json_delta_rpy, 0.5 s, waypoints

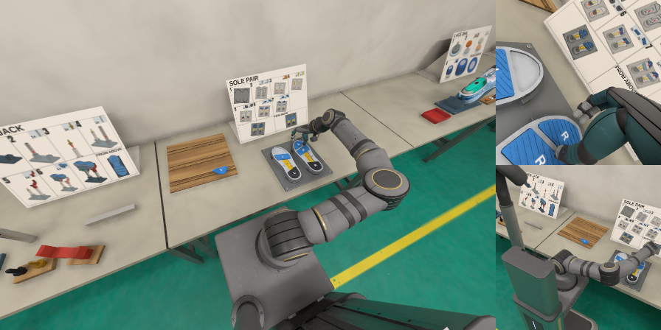R 433 -321 44, -5 -1 -100, 96 28 -5, 44, tips 13 11 105, 18 68 106, 4 68 106. Base. Head -23 54. Camera 6 129 642, 54 -23 -81, -39 -92 0

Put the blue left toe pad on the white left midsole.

{"arm": {"position": {"x": 5.8, "y": 81.1, "z": 27.3}, "grip": 0.62, "thumb": {"thumb_x": 0.0, "thumb_y": -3.0, "thumb_z": 0.0}, "index": {"index_x": 0.0, "index_y": 3.0, "index_z": 0.0}, "middle": {"middle_x": 0.0, "middle_y": 3.0, "middle_z": 0.0}}, "base": {"forward": 0.3, "left": 0.8, "turn_left": 0.0}, "head": {"pan": 0.4, "tilt": 0.0}}
